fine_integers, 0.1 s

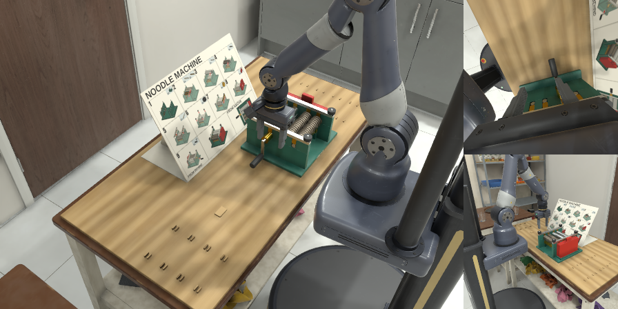R 369 -10 900, -1 0 -100, 99 -11 -1, 60. Base. Camera -15 927 1791, 35 -64 -69, -87 -49 1
36857,-969,90024,-23300,-20950,117,6030,0,0,0

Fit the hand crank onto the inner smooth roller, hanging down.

36494,213,91188,-23296,-20954,125,6030,-3,9,0
